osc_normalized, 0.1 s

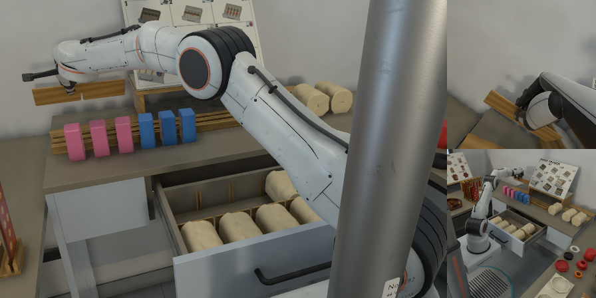R 931 404 265, 60 6 -80, 80 7 60, 0, tips 21 54 176, 33 72 179, 8 73 178, -14 61 80, -31 59 72. Base. Camera -231 335 583, 85 -30 -44, -34 -94 -1

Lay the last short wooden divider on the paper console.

[0.048, -0.001, -0.042, 0.000, 0.000, 0.000, 1.00, 0.000, 0.000, 0.000, 0.000, 0.000, 0.000, 0.000, 0.000, 0.000, 0.000, 0.000, 0.000, 0.000, 0.000, 0.000, 0.000, 0.000, 0.000]
